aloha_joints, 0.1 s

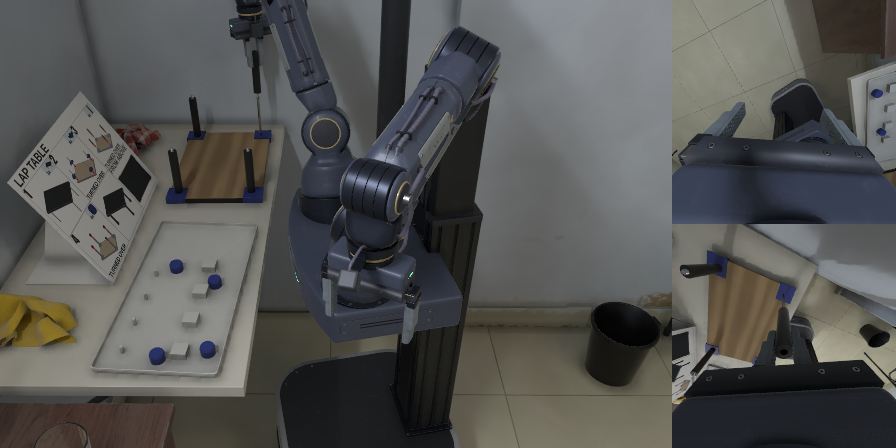R joints 12 15 -72 77 11 83 -8, 181 -613 249, -3 9 -100, -96 -28 0, 20. L joints 34 -29 -17 113 -21 80 2, 123 448 268, 0 0 -100, 78 -62 0, 110. Torso joints 505. Base. Camera 303 1082 918, -16 -79 -59, -98 20 0
[0.602, -0.513, -0.296, 1.967, -0.365, 1.397, 0.031, 1.00, 0.214, 0.257, -1.261, 1.349, 0.185, 1.456, -0.142, 0.18, 0.505, 0.000, 0.000, 0.000]

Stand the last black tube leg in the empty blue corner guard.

[0.602, -0.513, -0.296, 1.967, -0.365, 1.397, 0.031, 1.00, 0.221, 0.260, -1.259, 1.354, 0.188, 1.449, -0.145, 0.01, 0.505, 0.000, 0.000, 0.000]
